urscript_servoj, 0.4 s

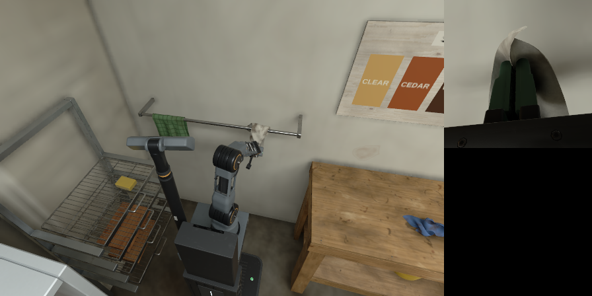R joints 13 5 126 47 12 -56, 518 -78 1116, 67 0 -74, 0 100 1, 2. Torso joints 575. Camera -519 -208 2147, 69 23 -69, 27 -96 -5
servoj([0.2301, 0.0829, 2.1948, 0.8175, 0.2121, -0.9723])
rq_move(249)
set_torso([0.575])

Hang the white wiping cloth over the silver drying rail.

servoj([0.2249, 0.1097, 2.1763, 0.8524, 0.2043, -1.0055])
rq_move(255)
